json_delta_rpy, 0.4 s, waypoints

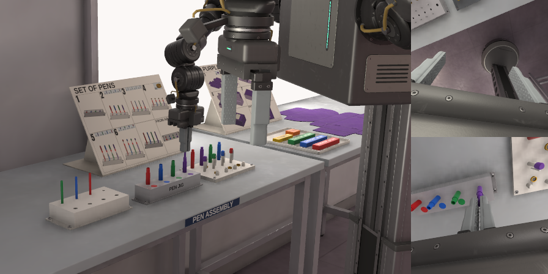R 264 -515 980, 1 -2 -100, -83 -55 0, 5. L 435 413 1271, 0 0 -100, 0 -100 0, 110. Base. Camera 730 1197 1465, -29 -93 -25, -96 29 3

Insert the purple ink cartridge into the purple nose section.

{"right": {"position": {"x": -0.2, "y": -0.1, "z": -13.6}, "rotation": {"roll": 0.0, "pitch": -0.2, "yaw": 0.0}, "grip": 0.00}, "left": {"position": {"x": -0.2, "y": 0.3, "z": -0.1}}, "base": {"forward": 0.4, "left": 0.0, "turn_left": 0.0}}
